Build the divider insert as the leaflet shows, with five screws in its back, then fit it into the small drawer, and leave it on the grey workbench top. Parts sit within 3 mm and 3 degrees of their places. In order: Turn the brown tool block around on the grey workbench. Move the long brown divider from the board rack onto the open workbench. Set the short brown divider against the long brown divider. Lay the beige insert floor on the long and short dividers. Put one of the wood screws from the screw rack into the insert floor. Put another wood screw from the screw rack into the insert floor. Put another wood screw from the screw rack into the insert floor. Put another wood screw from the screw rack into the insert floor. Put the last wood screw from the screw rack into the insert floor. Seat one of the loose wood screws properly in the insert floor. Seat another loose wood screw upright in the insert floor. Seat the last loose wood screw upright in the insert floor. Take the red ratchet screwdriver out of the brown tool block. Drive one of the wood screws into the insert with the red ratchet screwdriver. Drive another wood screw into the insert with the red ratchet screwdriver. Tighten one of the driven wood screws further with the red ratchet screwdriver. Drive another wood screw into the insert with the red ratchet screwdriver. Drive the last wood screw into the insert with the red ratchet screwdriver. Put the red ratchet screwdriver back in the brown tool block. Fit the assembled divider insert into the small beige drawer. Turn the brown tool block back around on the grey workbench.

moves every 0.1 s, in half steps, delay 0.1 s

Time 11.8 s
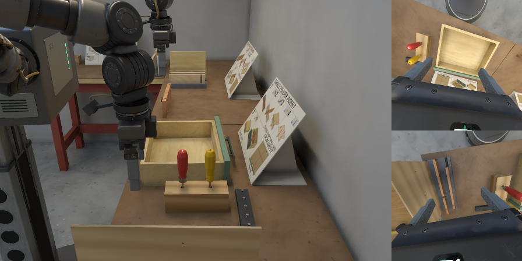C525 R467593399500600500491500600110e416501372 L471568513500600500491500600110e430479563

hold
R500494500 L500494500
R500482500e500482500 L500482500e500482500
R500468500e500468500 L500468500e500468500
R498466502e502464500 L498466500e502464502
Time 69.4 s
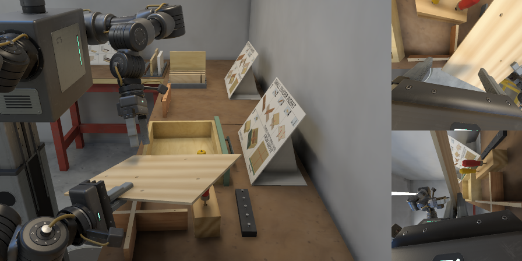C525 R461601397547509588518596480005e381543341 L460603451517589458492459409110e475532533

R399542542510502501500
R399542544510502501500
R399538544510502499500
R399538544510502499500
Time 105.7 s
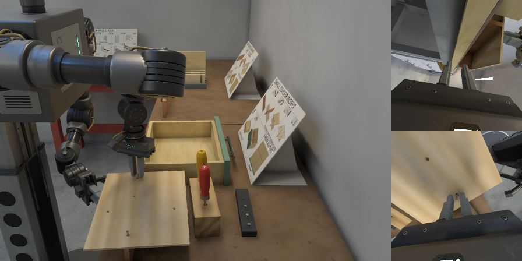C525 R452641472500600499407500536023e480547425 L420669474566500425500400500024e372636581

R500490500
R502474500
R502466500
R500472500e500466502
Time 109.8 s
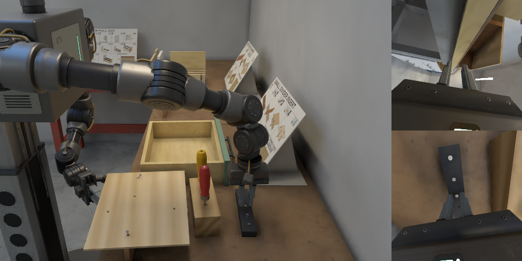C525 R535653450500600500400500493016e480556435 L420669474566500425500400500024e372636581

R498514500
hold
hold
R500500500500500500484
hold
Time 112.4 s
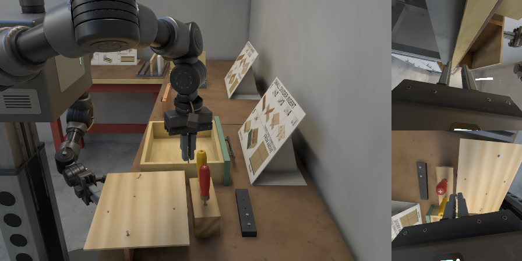C525 R491608436498600500407498462007e463514388 L420669474566500425500400500024e372636581

R468612490499496496500
R479588495499496496500
R488564500
R494540501
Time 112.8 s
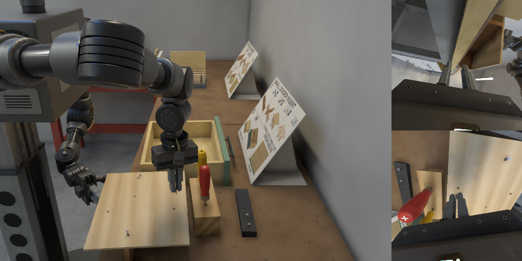C525 R484629433499600500409499459007e464529385 L420669474566501425500400499024e372636581

R498522500
hold
hold
hold
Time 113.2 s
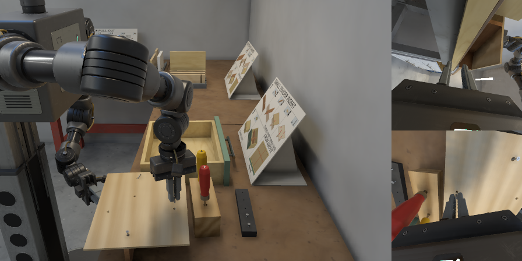C525 R483635433500600500409500459007e465534385 L420669474566500425500400500024e372636581

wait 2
R496510503
R495520505
R495522505
R499516504500502500500
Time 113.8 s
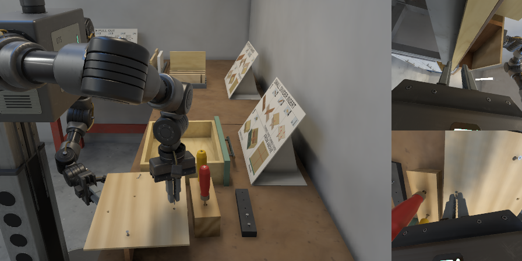C525 R483637434500600500409500459007e465535385 L420669474566500425500400500024e372636581

R500514502
R498518500
R498520500
R500518500
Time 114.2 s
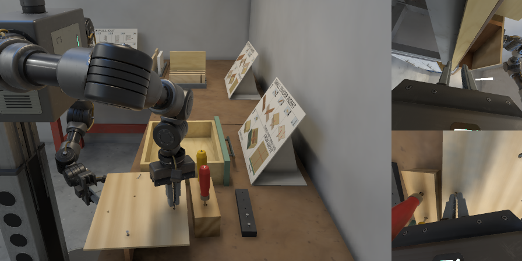C525 R483640434500600500409500459007e466538386 L420669474566500425500400500024e372636581

R500512502
hold
hold
hold
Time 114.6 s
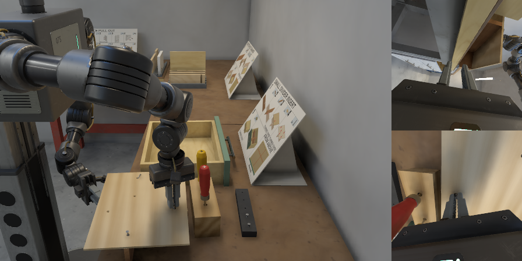C525 R482641434500600500409500459006e466539386 L420669474566500425500400500024e372636581

hold
hold
hold
R502508498
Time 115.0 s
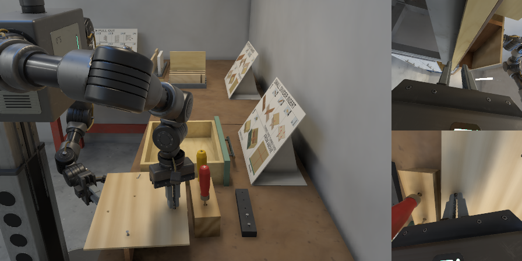C525 R482641434500600500409500459006e466539386 L420669474566500425500400500024e372636581

R502506498
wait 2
R500506500
R498506500
hold
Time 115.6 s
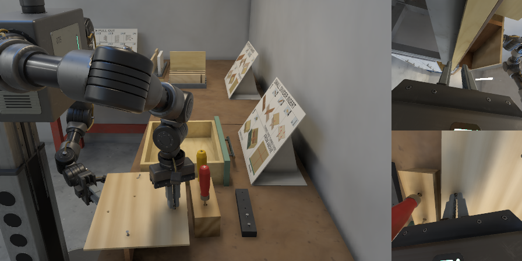C525 R482641434500600500409500459006e466539386 L420669474566500425500400500024e372636581

R500506498
hold
R502504500
R502506502
R500506502
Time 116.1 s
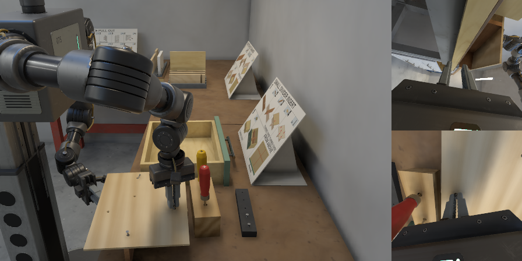C525 R482641434500600500409500459006e466539386 L420669474566500425500400500024e372636581

hold
R498506500
R498506498
R497506496
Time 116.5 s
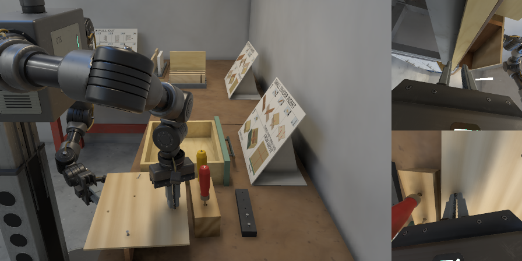C525 R482641435500600500409500459006e466539386 L420669474566500425500400500024e372636581

R497510496
R498512498
R500512498
hold
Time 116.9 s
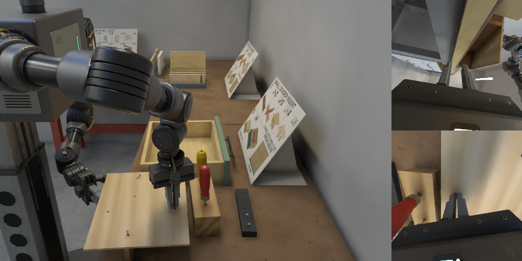C525 R482641434501600500409501459006e466539386 L420669474566500425500400500024e372636581

hold
R502508498
R502506500
hold
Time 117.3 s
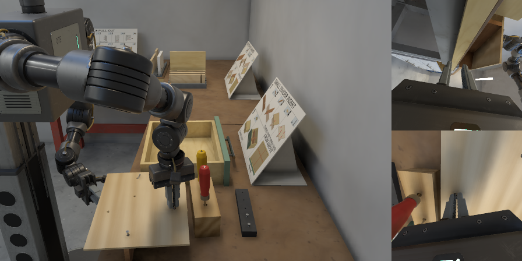C525 R482641434500600500409500459006e466539386 L420669474566500425500400500024e372636581

R500506500
R498506500
R498506498
R499506496
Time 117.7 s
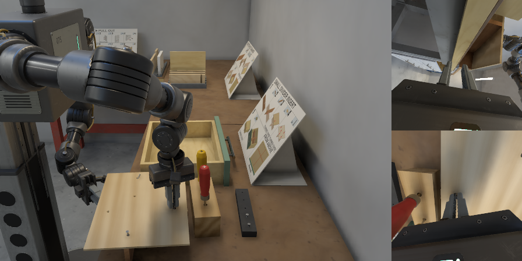C525 R482641434500600500409500459006e466539386 L420669474566500425500400500024e372636581

R501506496
R503506495
R506506497
R504506499
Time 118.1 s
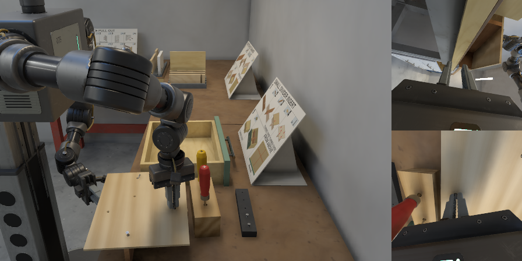C525 R482641434500600500409500459006e466539385 L420669474566500425500400500024e372636581

R503506504
R500506502
R498506500
R497506496
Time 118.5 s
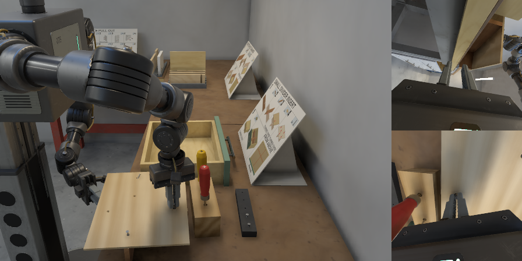C525 R482641434500600500409500459006e466539386 L420669474566500425500400500024e372636581

R497508494
R499510496
R500512500
hold
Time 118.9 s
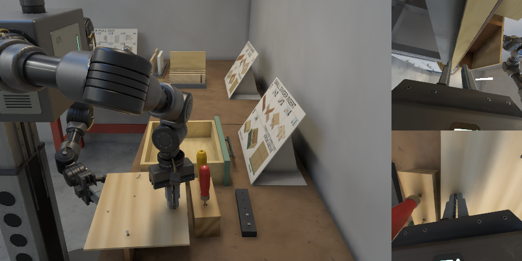C525 R482641434500600500409500459006e466539385 L420668474566500425500400500024e372636581

hold
hold
R502510500500500500514
hold
R504508499
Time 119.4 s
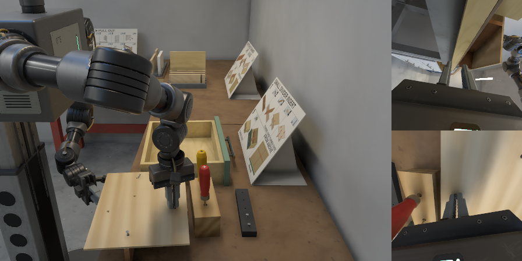C525 R482641434500600500409500459006e466539386 L420669474566500425500400500024e372636581

R504500499500500500480
R502498500
R500502500
hold
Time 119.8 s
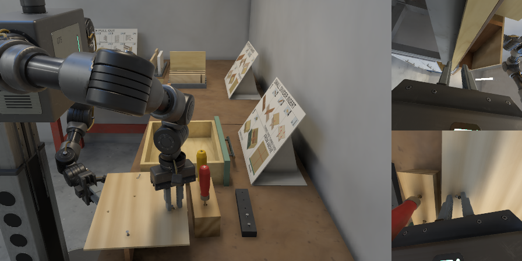C525 R483642434500600500409500459020e466540386 L420669474566500425500400500024e372636581

R502502500500508500500
R502500500500546500500
R500498500500588500500e497506496
R500500500500614500500
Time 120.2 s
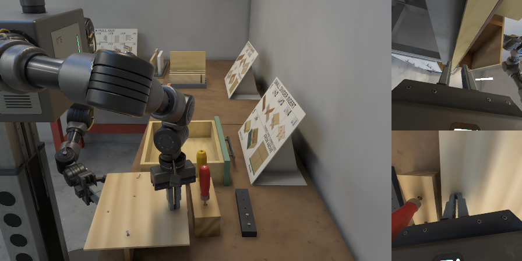C525 R483643434500600500405500470007e466540386 L420669474566500425500400500024e372636581

R498500502500620500500
R500502502500620500500e497514494
R498502500500612500518
R500500500500574500500
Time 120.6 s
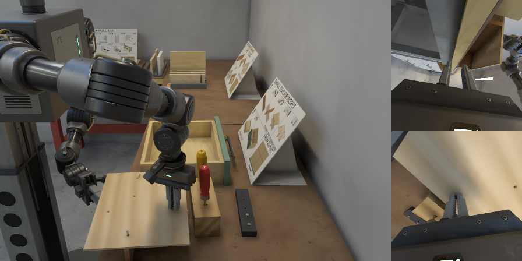C525 R483643434500600500412500547007e466543385 L420669474566500425500400500024e372636581

R498500500500532500500
R500500500
hold
hold
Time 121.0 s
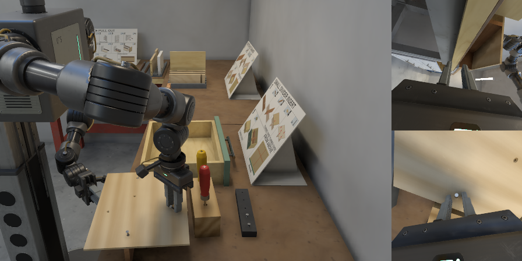C525 R483643434500600500432500573025e465544384 L420669474566500425500400500024e372636581

R500498500
R500482500
R500468500
R500468500
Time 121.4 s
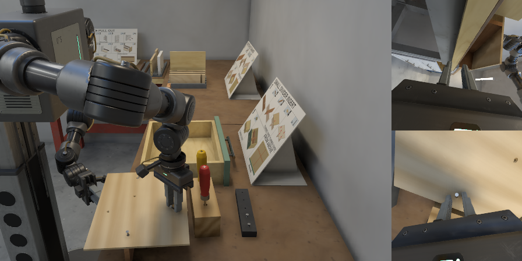C525 R483642434500600500432500573025e465543384 L420669474566500425500400500024e372636581

R500478500e500476502
Re500488500
R500496500
hold
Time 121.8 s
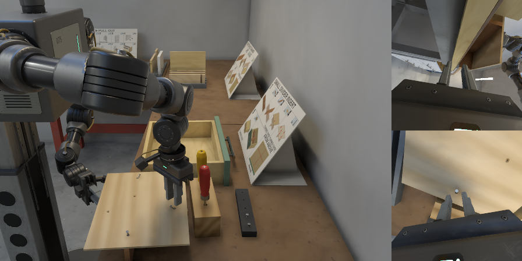C525 R483637434500600500432500573025e465539384 L420669474566500425500400500024e372636581

hold
hold
hold
hold
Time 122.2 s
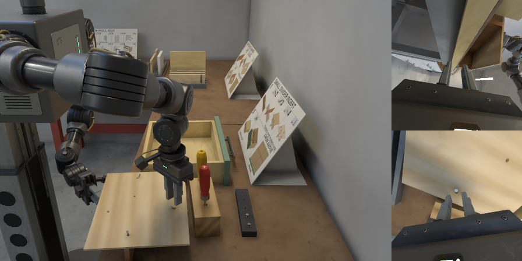C525 R483637434500600500432500573025e465540384 L420669474566500425500400500024e372636581

hold
hold
R505462503500496500492
R509420507502490500500
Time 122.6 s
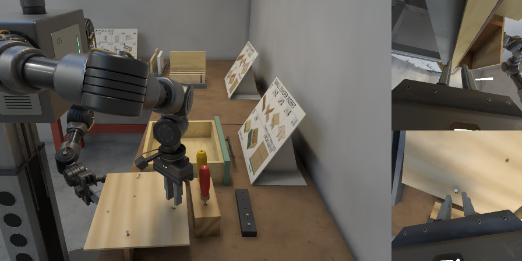C525 R483637434500600500432500573025e465540384 L420669474566500425500400500024e372636581

R520386513502484500500e492418503
R527376517502476500500e493396519
R547386518502464500500e494398527
R567406519502454500500e499422535
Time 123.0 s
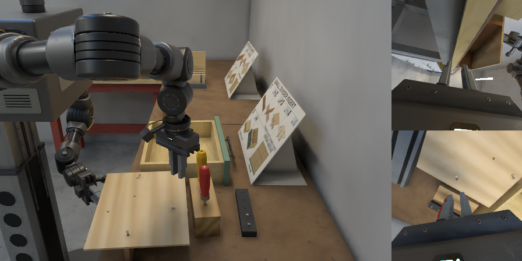C525 R487615436501600501423500563017e463525384 L420669474566500425500400500024e372636581

R594442525504438497500
R614476533503428495500
R623516527503430495500
R617546516501440496500
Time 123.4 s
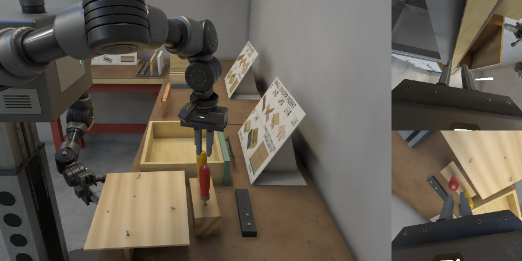C525 R506604442501600504403500525017e466515394 L420669474566500425500400499024e372636581

R597580503497458496500
R578606493496474499500
R565624487494486499500
R561630486494490499500
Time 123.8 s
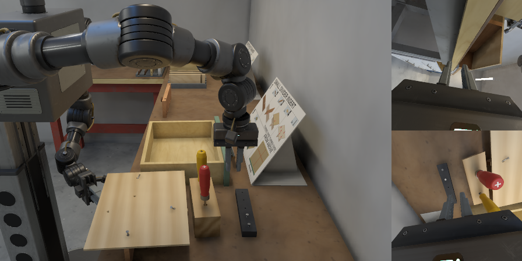C525 R525620442500600504400500498017e475525409 L420669474566500425500400500024e372636581

R549624487494492499500e523606565
R533612489496494499500e513602553
R515590494e505582536
R504566499e501558524
